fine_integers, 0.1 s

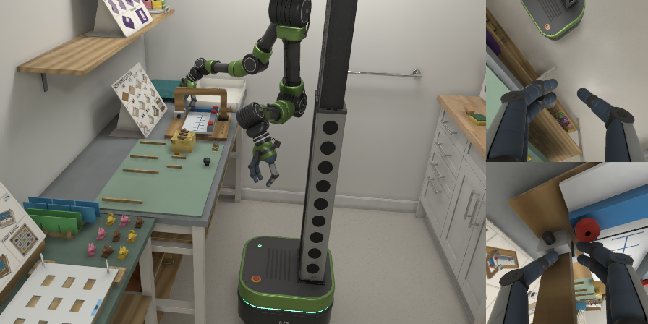R 607 -399 78, 10 40 -91, -98 21 -1, 27, tips 0 -22 144, 12 23 147, -12 23 147. L 130 486 161, 0 -7 -100, -79 61 -4, 30, tips 0 24 145, 12 -23 147, -12 -23 147. Base. Camera 81 1879 949, 8 -89 -46, -99 -10 3
60687,-39926,7769,-17481,21638,3647,2747,0,-2174,14378,1152,2274,14660,-1152,2293,14650,13009,48573,16126,13684,-27908,945,3003,0,2415,14533,1151,-2278,14667,-1151,-2319,14670,0,0,0

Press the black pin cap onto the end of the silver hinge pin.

60339,-39531,5960,-17526,21687,3781,3012,0,-2434,14502,1151,2283,14655,-1151,2302,14645,13040,48572,16130,13680,-27899,931,3007,0,2509,14527,1152,-2286,14662,-1151,-2303,14671,1,-2,3
